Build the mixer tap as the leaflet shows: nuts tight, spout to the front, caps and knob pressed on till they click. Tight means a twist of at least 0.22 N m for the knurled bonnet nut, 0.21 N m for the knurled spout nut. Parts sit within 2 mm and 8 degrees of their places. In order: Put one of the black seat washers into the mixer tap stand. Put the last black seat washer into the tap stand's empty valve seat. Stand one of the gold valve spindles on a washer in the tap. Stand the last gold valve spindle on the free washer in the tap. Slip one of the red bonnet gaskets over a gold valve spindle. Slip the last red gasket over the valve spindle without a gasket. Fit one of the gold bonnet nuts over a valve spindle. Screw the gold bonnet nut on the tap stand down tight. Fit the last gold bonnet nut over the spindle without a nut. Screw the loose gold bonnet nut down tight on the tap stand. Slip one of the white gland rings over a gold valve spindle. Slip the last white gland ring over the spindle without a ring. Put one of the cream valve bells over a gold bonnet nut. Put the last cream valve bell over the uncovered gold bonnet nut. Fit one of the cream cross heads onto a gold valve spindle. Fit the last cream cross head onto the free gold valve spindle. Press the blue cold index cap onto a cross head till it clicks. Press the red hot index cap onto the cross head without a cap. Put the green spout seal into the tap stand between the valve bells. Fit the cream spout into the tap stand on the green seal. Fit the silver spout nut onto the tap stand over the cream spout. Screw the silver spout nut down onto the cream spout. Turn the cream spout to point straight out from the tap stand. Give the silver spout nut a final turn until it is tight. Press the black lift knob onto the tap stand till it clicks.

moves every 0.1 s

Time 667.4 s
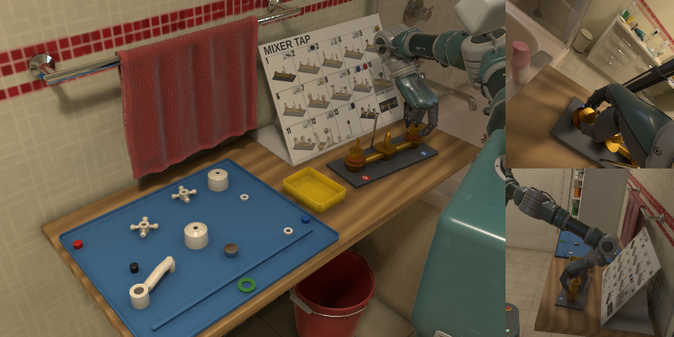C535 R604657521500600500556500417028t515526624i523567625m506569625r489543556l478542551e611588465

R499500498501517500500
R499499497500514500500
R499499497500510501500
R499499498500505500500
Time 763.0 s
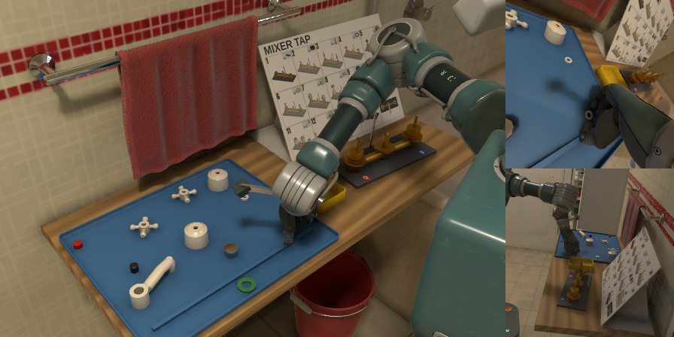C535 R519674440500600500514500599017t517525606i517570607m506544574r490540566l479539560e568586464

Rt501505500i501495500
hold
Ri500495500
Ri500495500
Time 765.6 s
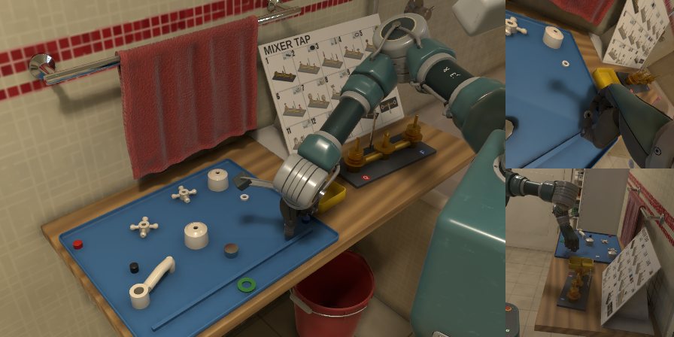C535 R520669440500600500514500599006t518531607i518560608m506545564r490542558l479541552e569584464

R500489499
R500490499
R500494499
hold
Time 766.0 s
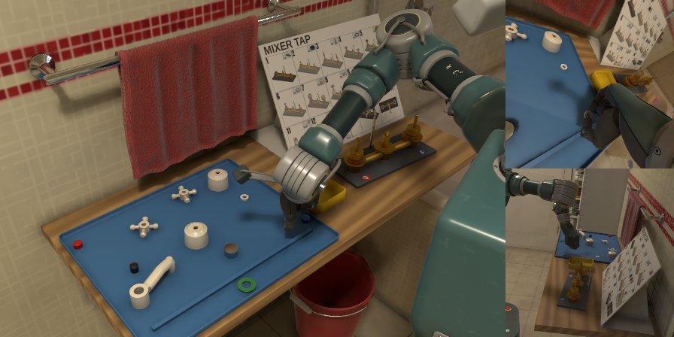C535 R520666441500600500514500599006t518531607i518560608m506545564r490542558l479541552e570582464

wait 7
R501496500
R501491501
R503484503
R505479504
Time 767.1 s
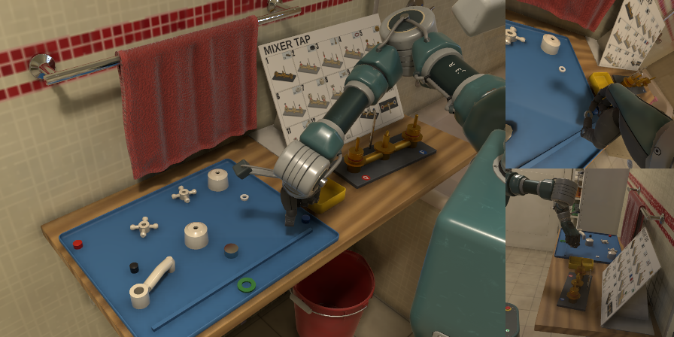C535 R520663441500600500514500599006t518531607i518560608m506545564r490542558l479541552e572580465

R507473508
R510470512
R516473519
R521479526500500501500e547491503
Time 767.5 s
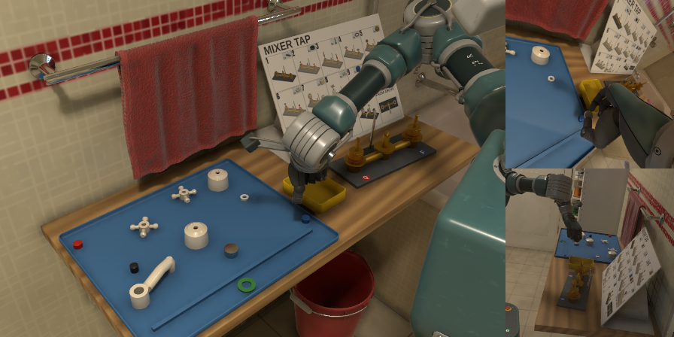C535 R524652447500600500514500599006t518531607i518560608m506545564r490542558l479541552e583575466

R525484531
R526487533501500501500
R527490533501500501500
R527490533
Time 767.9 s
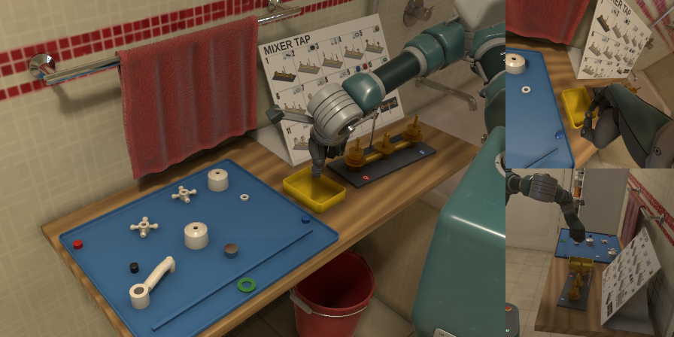C535 R535647460498600500514500599006t518531607i518560608m506545564r490542558l479541552e605575466

R528490533501500501500
R528492532
R528494533
R527494533501500501500
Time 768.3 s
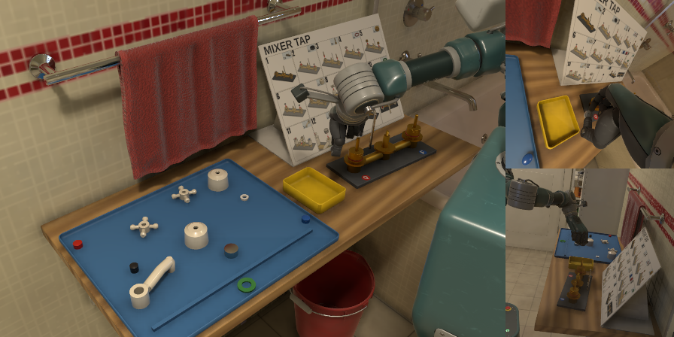C535 R546643474497600500514500599006t518531607i518560608m506545564r490542558l479541552e625581461

R527496534
R527498533
R525500531
R522501527
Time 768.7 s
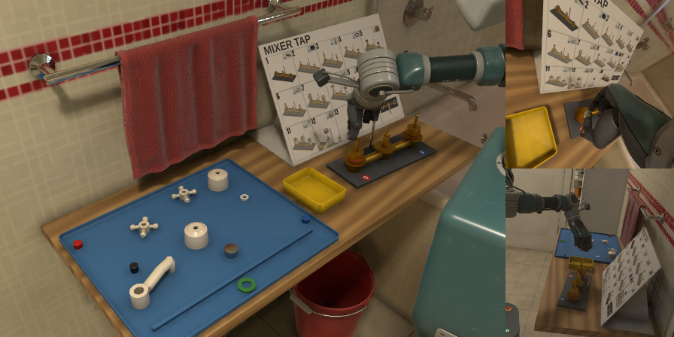C535 R557643488497600500514500599006t518531607i518560608m506545564r490542558l479541552e638588454

R517504520
R512507513t498502498i501495497
R506511506
R503513502
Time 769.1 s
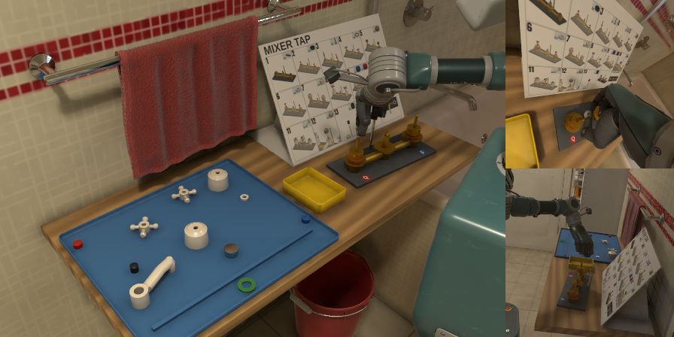C535 R562646495497600501514500599006t517531607i518560608m506545564r490542558l479541552e642590451

R500511499
R500506498
R500502498
hold
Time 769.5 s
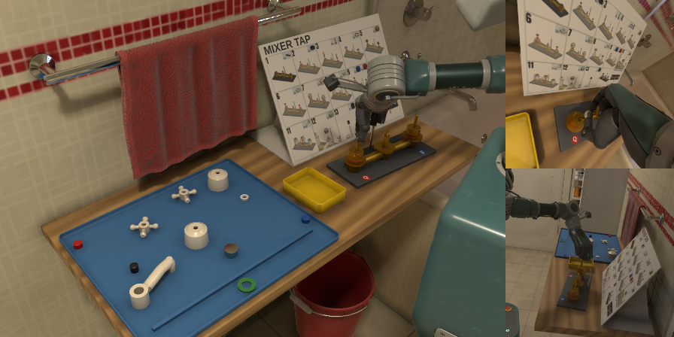C535 R562649495497600501514500599006t517531607i518560608m506545564r490542558l479541552e641590452

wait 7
R500500498
R500501498
R500502498
R500502499
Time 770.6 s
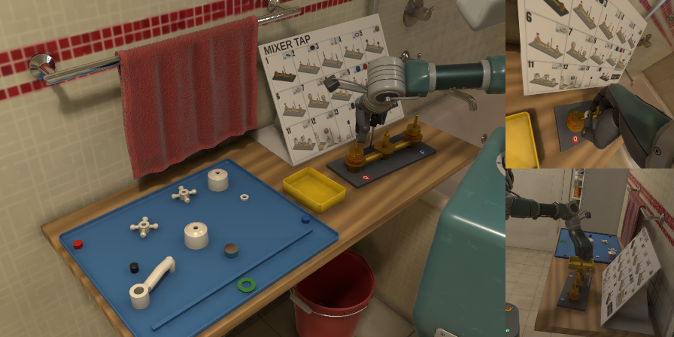C535 R562650495497600501514500599006t517531607i518560608m506545564r490542558l479541552e641590452

R500502499
R500502499
R500503499
R500503499
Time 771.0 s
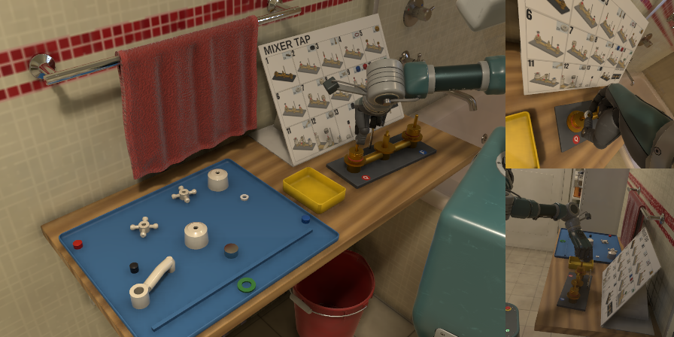C535 R562651495497600501514500599006t517531607i518560608m506545564r490542558l479541552e641590452

R500502498
R500501498
hold
hold
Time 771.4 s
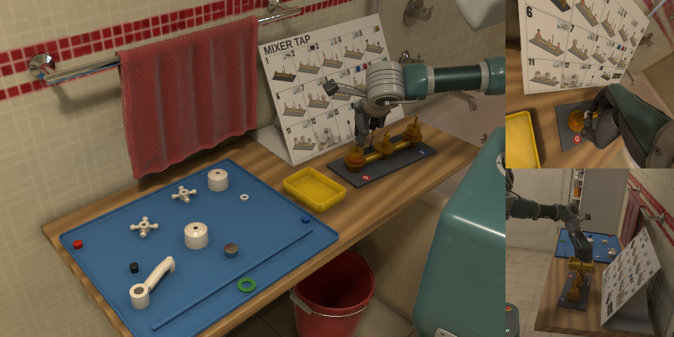C535 R562652495497600501514500599006t517531607i518560608m506545564r490542558l479541552e641590452

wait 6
R500500499
R500502499
R501504498
R501506498
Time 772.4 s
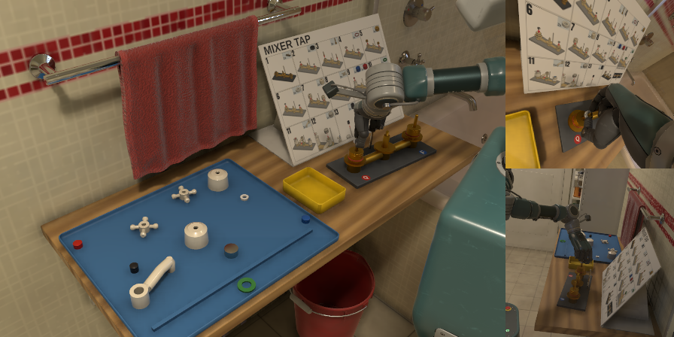C535 R562653495497600501514500599006t517531607i518560608m506545564r490542558l479541552e641590452

R500508498
R500509499
R500508499
R500506499
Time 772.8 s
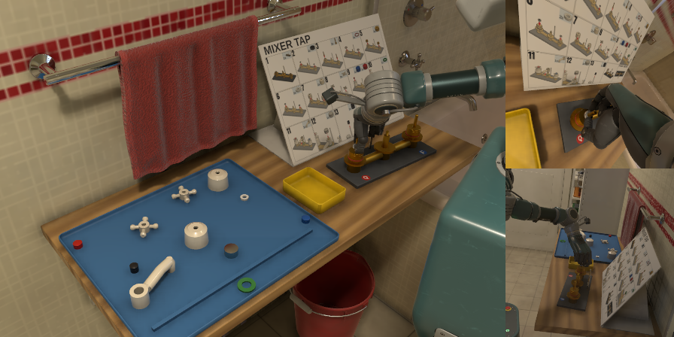C535 R562657495497600501514500599006t517531607i518560608m506545564r490542558l479541552e640590453

R500504498
R500503498
hold
R500500499
hold
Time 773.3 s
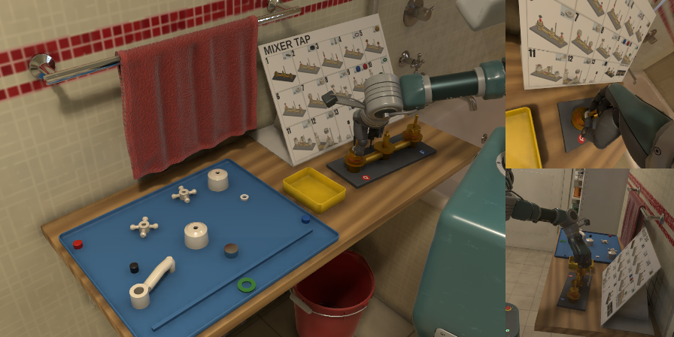C535 R562658495497600501514500599006t517531607i518560608m506545564r490542558l479541552e640590453

hold
Rt500501499i500498499
Rt500501500i500499500
Rt500499500i500501500
Rt500498500i500502500
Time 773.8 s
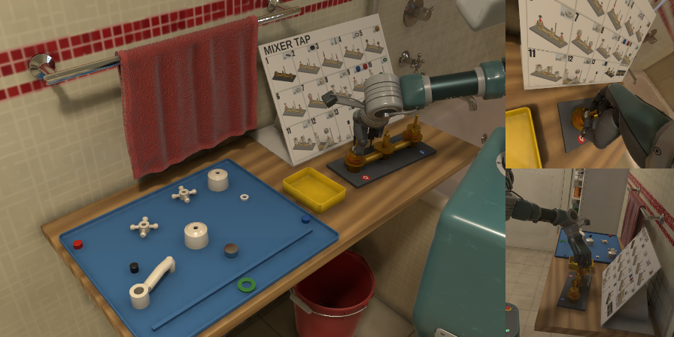C535 R562658495497600501514500599006t517531607i518560608m506545564r490542558l479541552e640590453

Rt500497500i500503500
Rt500493500i499508499m500499504r500500502l500499502
Rt500495501m500499507r500500504l501497503
Rt500497500m500499507r500499503l500499505
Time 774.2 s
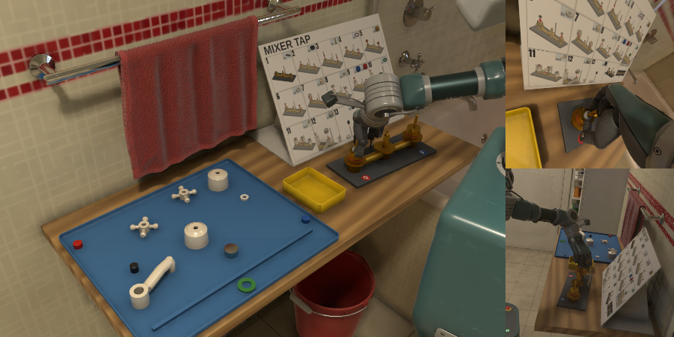C535 R562658495497600501514500599015t517525607i517567608m506544568r490542559l479540554e640590453

Rm500500506r500500502
Rt500500499r500500502l500500502
Rr500500502l500500502
Rm500500501r500500502
Rr500500502l500500502
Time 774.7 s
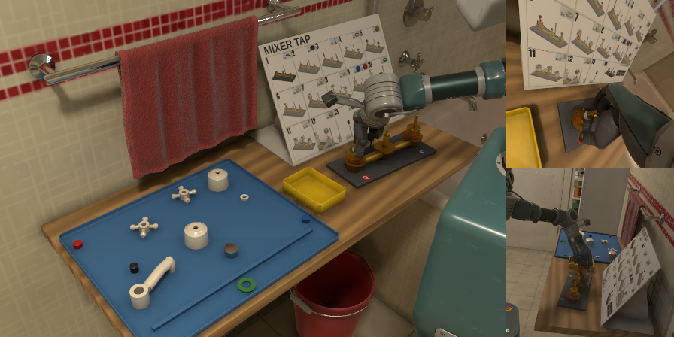C535 R562658495497600501514500599016t517525606i517569607m506543574r490542564l478539559e640590453

hold
hold
Rr500499501
hold
Rr500499501
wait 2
R500495499r500500501e503509498
R500491499
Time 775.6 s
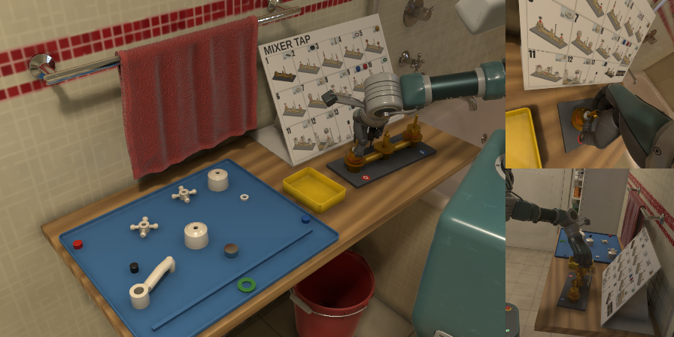C535 R562657495497600501514500599016t517525606i517569607m506543574r490540566l478539559e640590453

R500483499
R499477498500500500500
R494474495
R486474492500500499500
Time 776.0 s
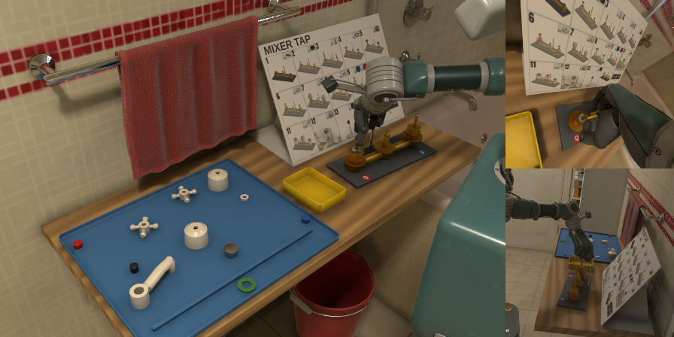C535 R560648494496600501514500599016t517525606i517569607m506543574r490540566l478539559e641592452

R475479487500500498500
R467486483499500497500
R463495482
R461501483500500498500
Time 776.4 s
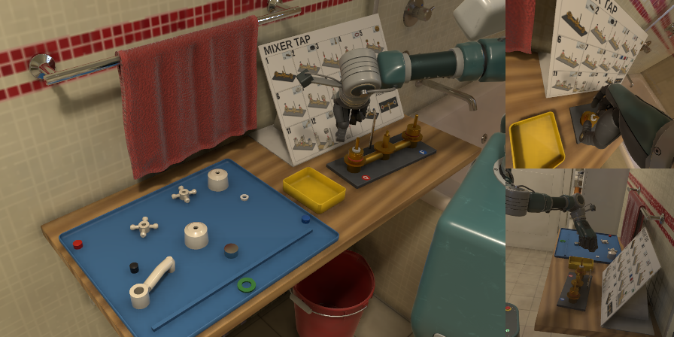C535 R547644488500600500514500599016t517525606i517569607m506543574r490540566l478539559e629586459

R460505484e456482516
R458506484500500500500e454484514
R458506484
R459507482
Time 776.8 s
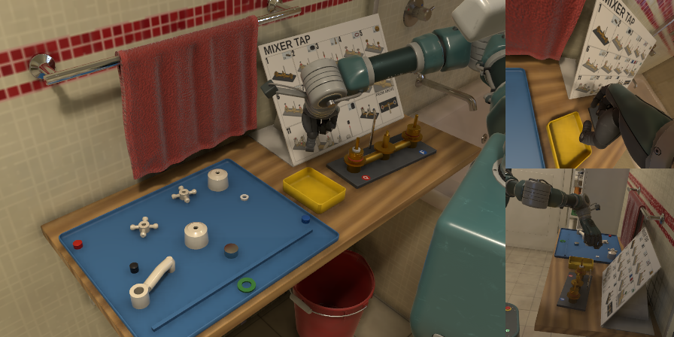C535 R530647482500600500514500599016t517525606i517569607m506543574r490540566l478539559e610580465

R459508483
R459507483
R459507483
R460507483
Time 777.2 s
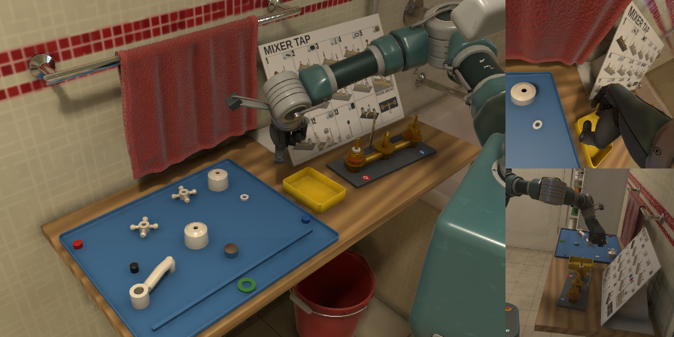C535 R513650475500600500514500599016t517525606i517569607m506543574r490540566l478539559e590578467

R462509484
R466513485
R473521487e467507495
R481527490
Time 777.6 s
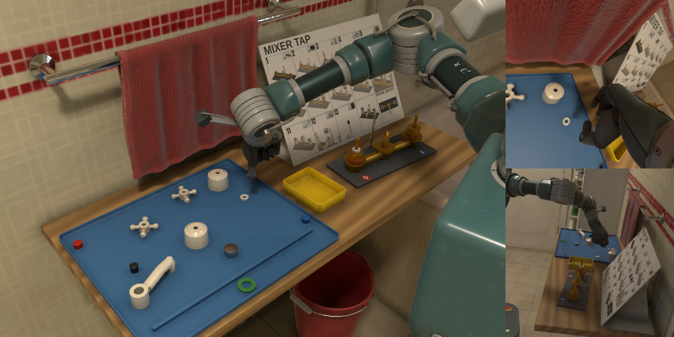C535 R500657470500600500514500599016t517525606i517569607m506543574r490540566l478539559e574580465

R488528493
R492524495
R494516496
R497510496
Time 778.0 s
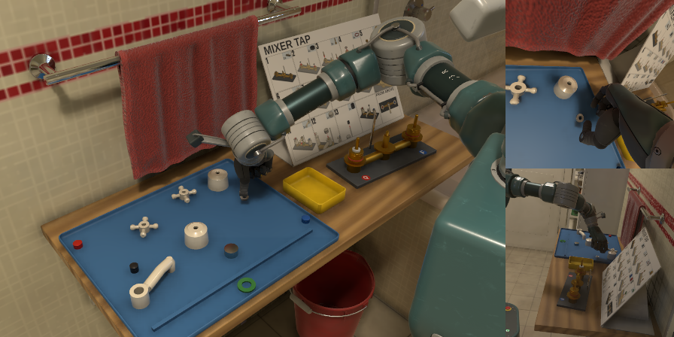C535 R497666468500600500514500599016t517525606i517569607m506543574r490540566l478539559e567585464

R499504497
hold
R500500499
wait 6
R500501499
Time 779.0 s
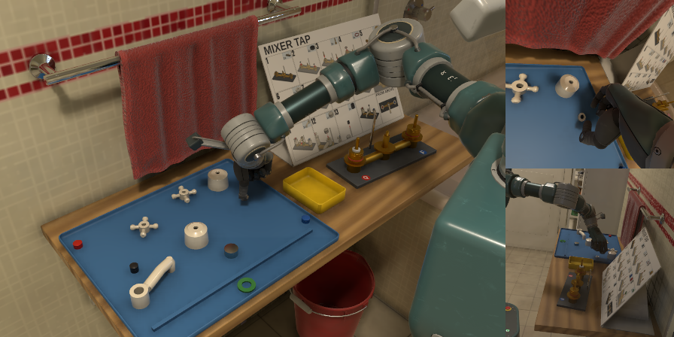C535 R497667468500600500514500599016t517525606i517569607m506543574r490540566l478539559e567585464

R500503499
R501506499
R501507499
R500509499
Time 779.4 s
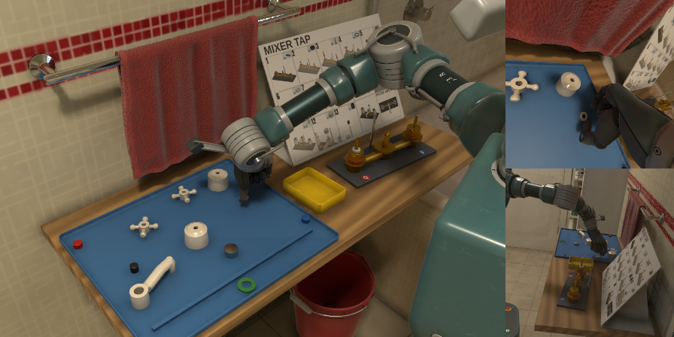C535 R497669468500600500514500599016t517525606i517569607m506543574r490540566l478539559e566587464

R500510499
R500510499
R500508499
R500505498
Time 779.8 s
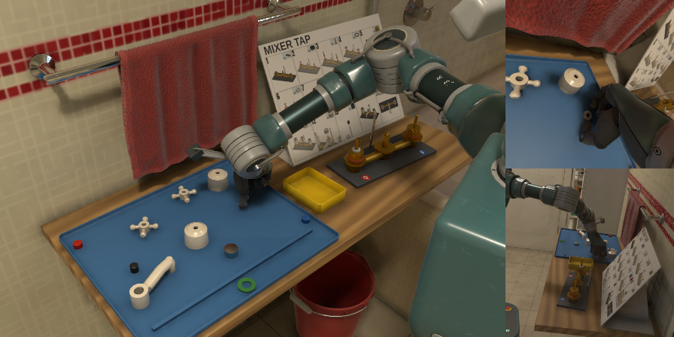C535 R497673468500600500514500599016t517525606i517569607m506543574r490540566l478539559e565589463

R501503498
R501502499
hold
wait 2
Rt500505500i500495500
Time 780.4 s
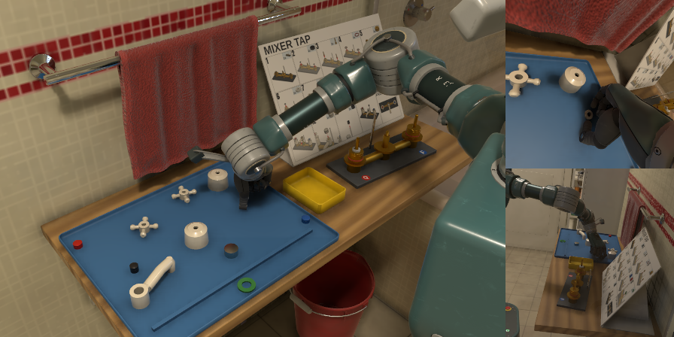C535 R497674468500600500514500599016t517525606i517569607m506543574r490540566l478539559e565589463

hold
hold
Ri501495500
Rt500501500
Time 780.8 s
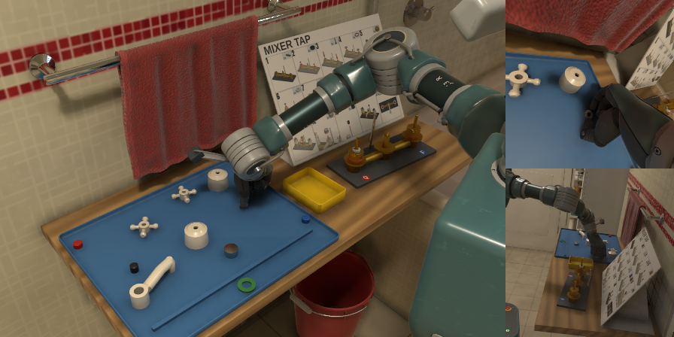C535 R497674468500600500514500599009t517530606i518564608m506543574r490540566l478539559e565589463

Rt500502500i500495500
Rt500503500i500495500
Ri500495500
Rt501501499i501498499r500500499
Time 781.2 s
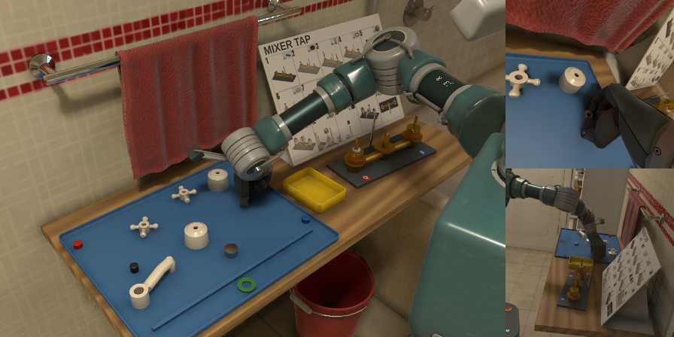C535 R497674468500600500514500599006t517531607i518560609m506543574r490540566l478539559e565589463

Rt501503498i501497498m500500497r500500497l501500497
hold
Rt500505498i500495498m500500497r500500497
Rt500504498m500500497r500500497l501500497
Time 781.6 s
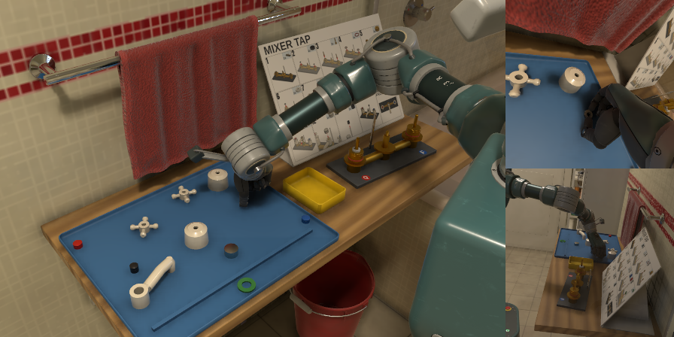C535 R497674468500600500514500599005t517532606i518560608m506543571r490540563l479539557e565589463

Rm500500497
Ri501495498m500500497r500500497
Rm500500497r500500497l500501498
hold
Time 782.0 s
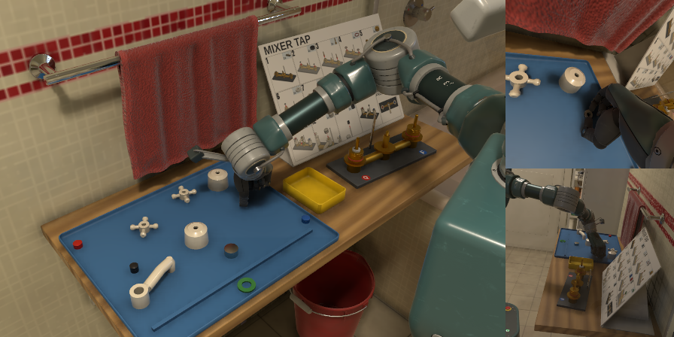C535 R497674468500600500514500599005t517532607i518560608m506543567r490540560l479539554e565589463

R500498499m500501498r500501498
R501495499
R501491499m500501498l500501499
R500489498
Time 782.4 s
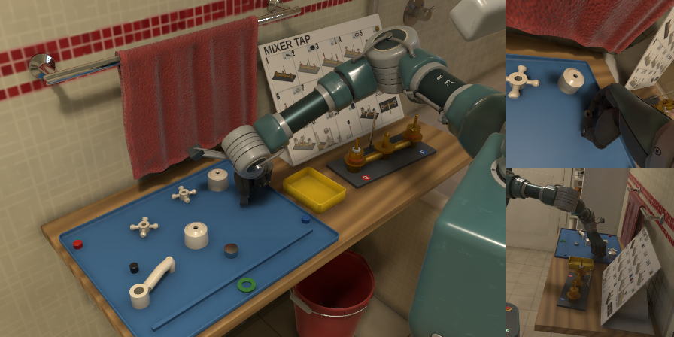C535 R497673468500600500514500599005t517532607i518560608m506545565r490541558l479540553e566589464

R500488498r499501499
R500489499
R501490499
R500490499
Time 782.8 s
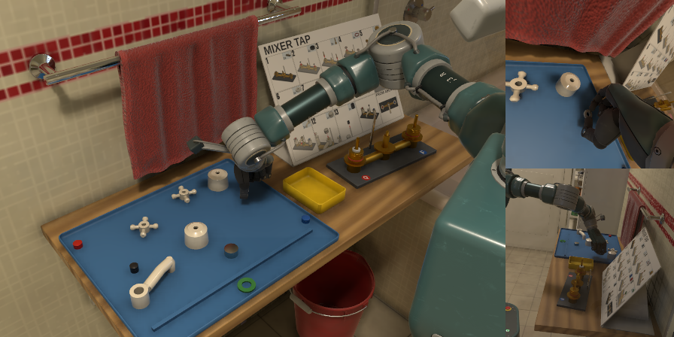C535 R497668468500600500514500599005t517532607i518560608m506545564r490542557l479541552e567586464

R500492499
hold
hold
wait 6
R501495498
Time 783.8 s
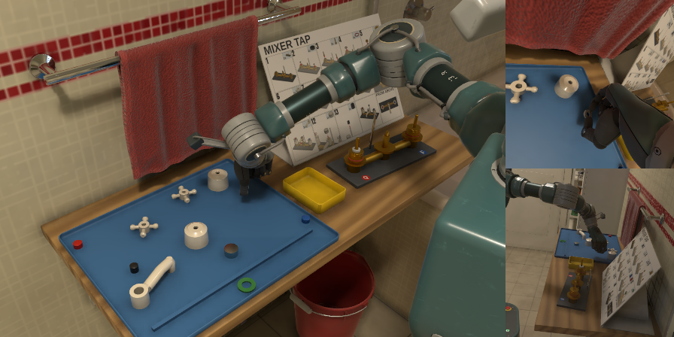C535 R497667468500600500514500599005t517532607i518560608m506545564r490542557l479541552e567586464

R503491498
R505484499
R508478499
R513472499
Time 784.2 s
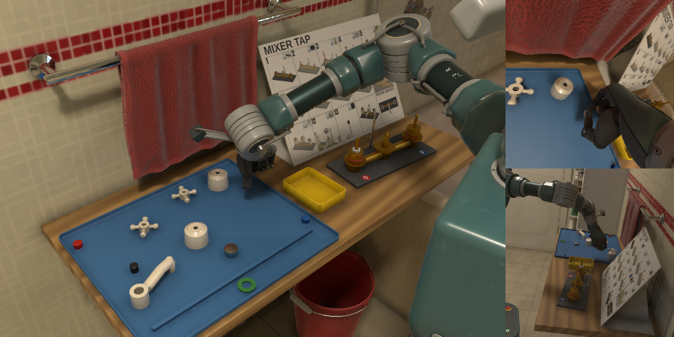C535 R499661468500600500514500599005t517532607i518560608m506545564r490542557l479541552e570583465

R520471500
R529475501
R537480502
R542485502e543493503
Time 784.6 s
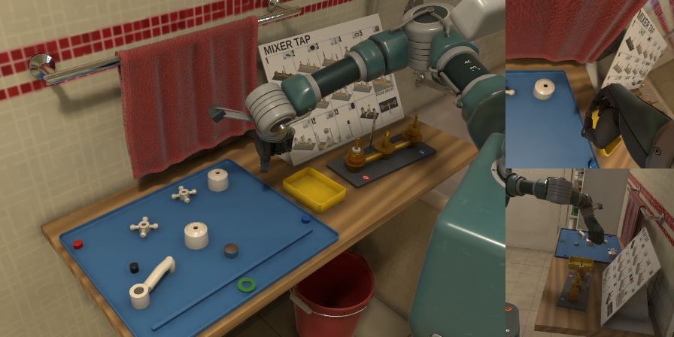C535 R510651469500600500514500599005t517532607i518560608m506545564r490542557l479541552e583579466

R544487503
R544488504
R544488505
R544488505
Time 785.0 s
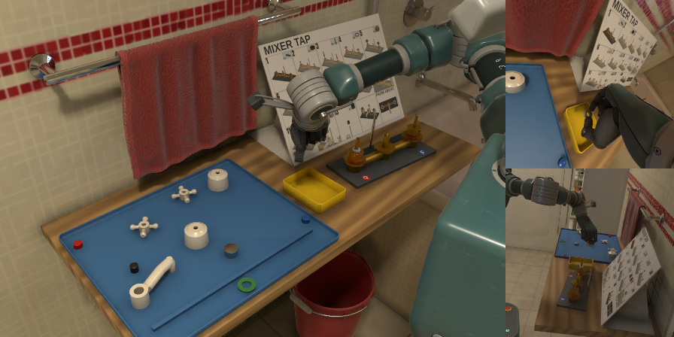C535 R528646471500600500514500599005t517532606i518560608m506545564r490542557l479541552e603578466

R544488505
R544489506
R544490508
R543492511
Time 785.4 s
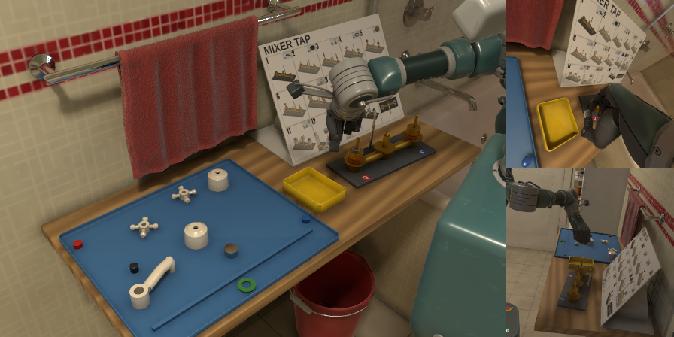C535 R546641474500600500514500599005t517532606i518560608m506545564r490542557l479541552e624584461

R542494515
R539497520
R537499523
R536499526
